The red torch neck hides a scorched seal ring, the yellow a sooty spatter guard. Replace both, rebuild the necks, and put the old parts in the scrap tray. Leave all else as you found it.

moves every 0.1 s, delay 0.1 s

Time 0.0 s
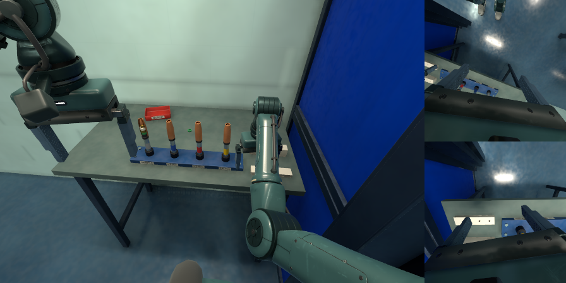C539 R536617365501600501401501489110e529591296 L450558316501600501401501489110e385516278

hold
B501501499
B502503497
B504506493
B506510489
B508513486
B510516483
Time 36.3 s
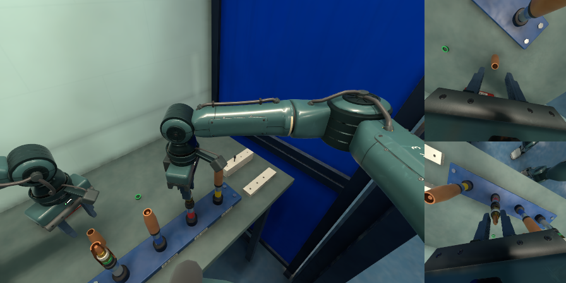C539 R484605330500600501464501407023e559544321 L418617315500600501460501408046e371538261

R500500499500553500500
R500500499500553500500
R500500500500552500500e500500500
R500500500500552500500
R500500500500552500500
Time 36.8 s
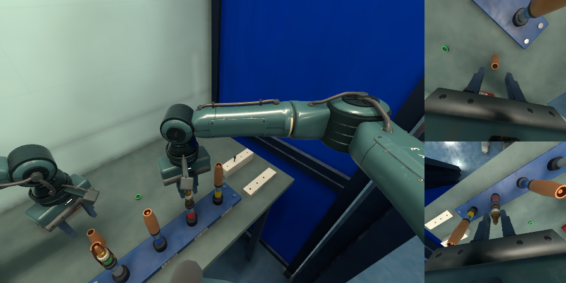C539 R484606330500600501405500468023e559545321 L418618315500600501460501408046e371538261

R500501499500552500500
R500500500500552500500e500501500
R499500501500552500500
R499500501500553500500
R499500500500549500500e499501500
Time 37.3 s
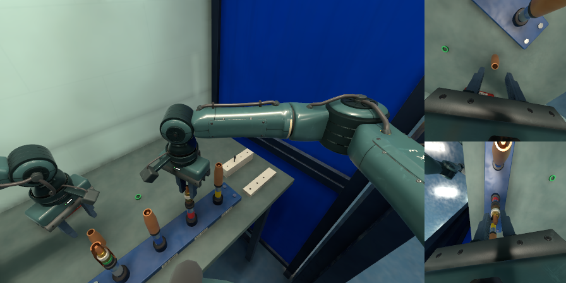C539 R484606330500600500426500567023e558546321 L418617315500600501460501408046e371538261

R500500500500531500500
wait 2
R500500500500500500500
hold
R500500500500500500484
hold
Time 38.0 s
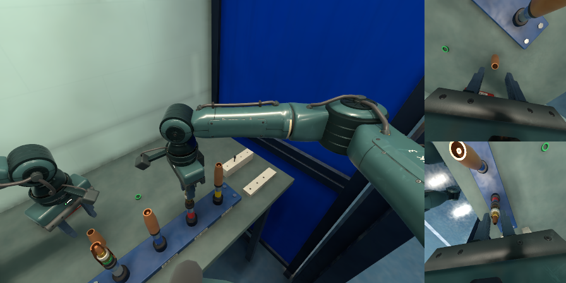C539 R484606330500600500447500585023e558546321 L418617315500600501460501408046e371538261

hold
hold
R500500500500496500500
R500500500500479500500
R500500500500459500500
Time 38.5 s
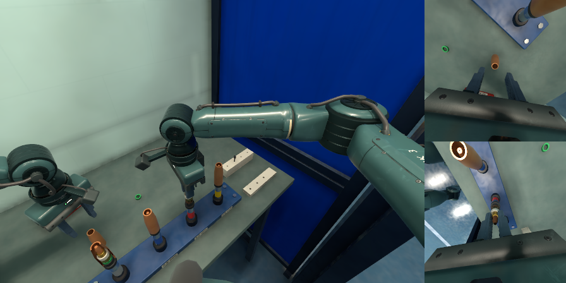C539 R484606330500600500442500582014e558546321 L418617315500600501460501408046e371538261

R500500500500450500500e502497500
R500500500500448500500
R500500500500447500500
R500500500500447500500e502497500
R501500500500448500500
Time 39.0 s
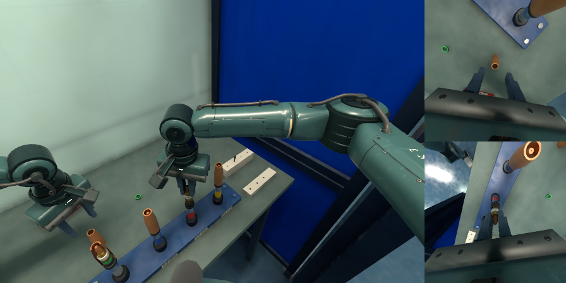C539 R484606330500600501400500503013e558545321 L418617315500600501460501408046e371538261

R501500500500448500500
R501500500500448500500e501498500
R500500500500448500500
R500500500500448500500
R500500500500448500500e499496500
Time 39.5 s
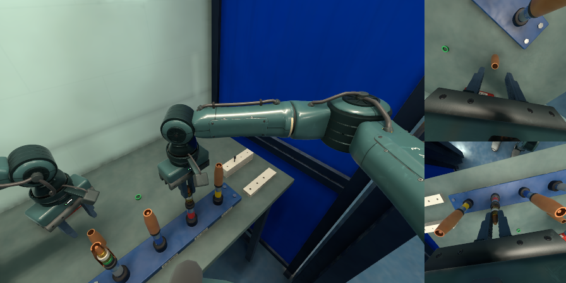C539 R484606330500600501440500420013e559545321 L418618315500600501460501408046e371538261

R500500500500447500500
R500500501500447500500
R500500501500448500500
R500500501500448500500
R500500501500448500500e499496500
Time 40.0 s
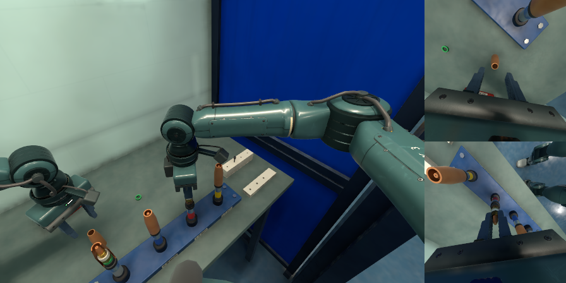C539 R484606330500600500533500405013e559544321 L418618315500600501460501408046e371539261

R500500501500447500500
R500500501500448500500
R500500501501448500500
R500500500501447500500
R500500500500447500500e500496500
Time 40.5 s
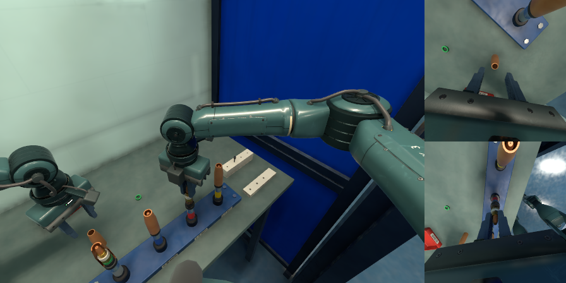C539 R484606330500600501596500474013e558544321 L418618315500600501460501408046e371538261

R500500500500448500500
R500500500500448500500
R500500500500448500500
R500500500500448500500
R500500500500448500500e501498500
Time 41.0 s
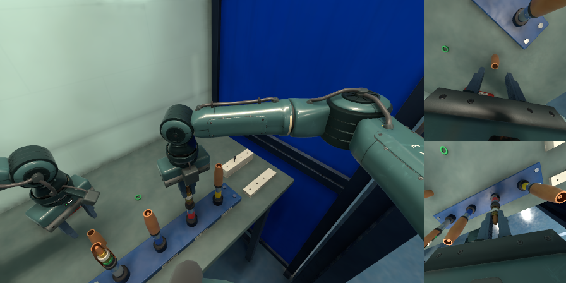C539 R484606330500600501576499564013e558543321 L418618315500600501460501408046e371538261

R500500500500451500500
R500500500500469500500
R500500500500488500500
hold
hold
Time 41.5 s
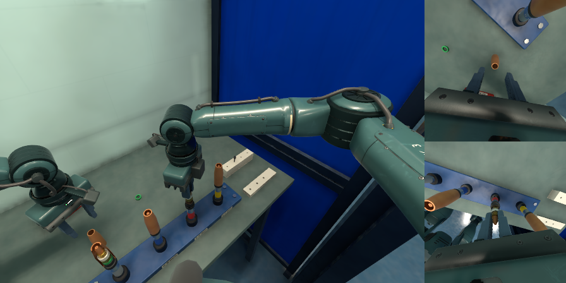C539 R484606330500600501530499595013e558542321 L418618315500600501460501408046e371538261

R500500500500500500510
hold
hold
hold
R500500500500504500500
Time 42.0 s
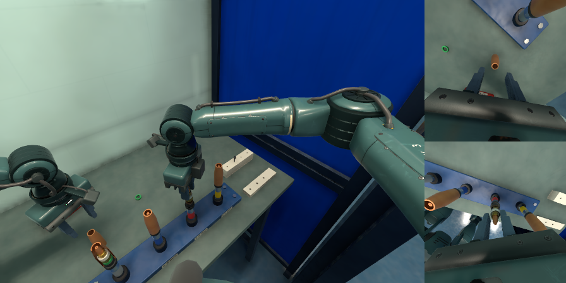C539 R484606330500600501530499596023e558542321 L418618315500600501460501408046e371538261

R500500500500522500500
R500500500500541500500e501499500
R500500500500550500500
R500500500500552500500
R500500500500553500500e501498500
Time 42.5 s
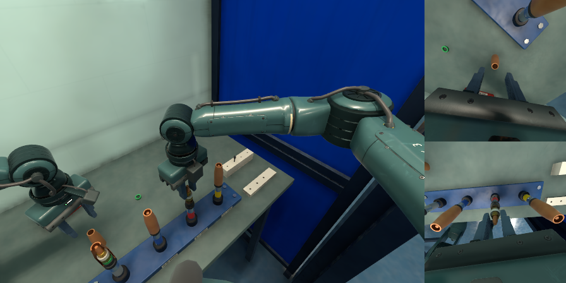C539 R484605330500600501578499562023e558543321 L418618315500600501460501408046e371538261

R501500501500552500500
R500500500500552500500
R500500500500552500500
R500500500500552500500e500501500
R500500500500552500500
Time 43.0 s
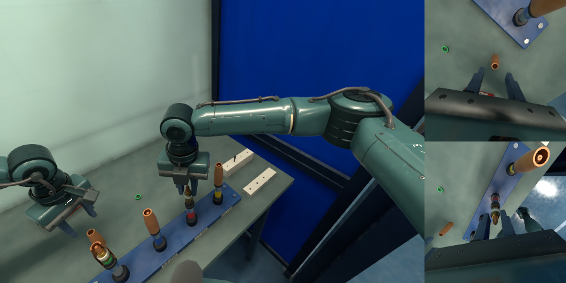C539 R484605330500600501596500471023e558543321 L418617315500600501460501408046e371538261

R500500500500553500500
R501500500500552500500e501499500
R501500500500552500500
R500500500500552500500
R500500500500552500500
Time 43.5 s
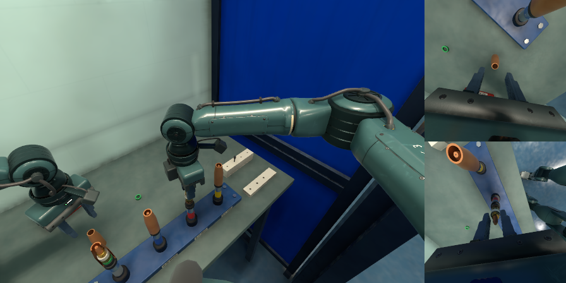C539 R484606330500600501530501405023e559543321 L418618315500600501460501408046e371538261

R500500500500552500500e500499500
R500500500500553500500
R499500500500553500500
R500500499500552500500
R500500499499552500500e501500500
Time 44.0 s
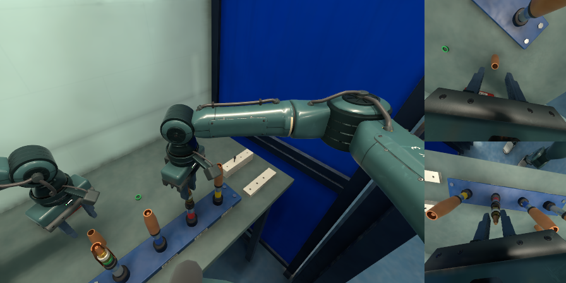C539 R484606330500600501438501421023e559545321 L418618315500600501460501408046e371538261

R500500500500552500500
R500500500500552500500
R499500499500552500500
R500500500500552500500e500501500
R500500500500552500500
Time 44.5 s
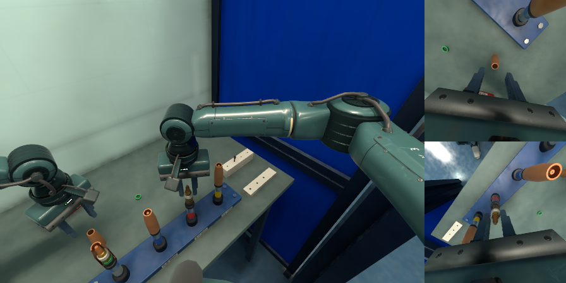C539 R484606330500600501400500506023e558545321 L418617315500600501460501408046e371538261

R500500500500553500500
R500500500500552500500e500501500
R499500501500548500500
R499500500500531500500
R500500500
